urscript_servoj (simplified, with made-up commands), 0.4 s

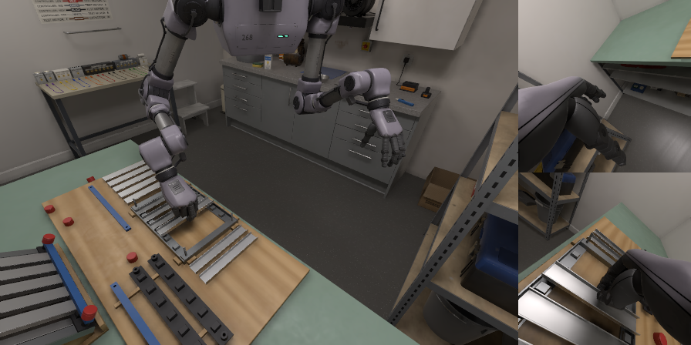R joints -25 28 113 39 -52 -25, 335 -336 48, 0 -1 -100, 87 50 -1, 0, tips 15 40 124, 21 53 125, 5 53 125, -12 43 56, -28 41 51. L joints -5 -4 131 -3 -89 -2, 410 260 214, 0 0 -100, -100 0 0, 96, tips 15 12 123, 26 -105 124, 5 -106 125, -16 -106 122, -40 -102 103. Torso joints 655. Base. Camera 933 -315 634, -76 27 -60, 32 95 2
right: servoj([-0.4367, 0.4813, 1.9774, 0.6758, -0.9003, -0.4334])
right: rq_move(255)
right: set_thumb([0.015, 0.040, 0.124])
right: set_index([0.021, 0.053, 0.125])
right: set_middle([0.005, 0.053, 0.125])
right: set_ring([-0.012, 0.043, 0.056])
right: set_little([-0.028, 0.041, 0.051])
left: servoj([-0.0854, -0.0636, 2.2898, -0.0477, -1.5575, -0.0420])
left: rq_move(0)
left: set_thumb([0.015, 0.012, 0.123])
left: set_index([0.026, -0.105, 0.124])
left: set_middle([0.005, -0.106, 0.125])
left: set_ring([-0.016, -0.106, 0.122])
left: set_little([-0.040, -0.102, 0.103])
set_torso([0.655])
set_base([0.000, 0.000, 0.0000])

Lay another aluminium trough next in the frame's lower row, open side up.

right: servoj([-0.4225, 0.4501, 1.9317, 0.6711, -0.8843, -0.4778])
right: set_thumb([0.016, 0.048, 0.122])
right: set_index([0.021, 0.048, 0.124])
right: set_middle([0.005, 0.050, 0.124])
right: set_ring([-0.012, 0.042, 0.056])
right: set_little([-0.027, 0.040, 0.051])
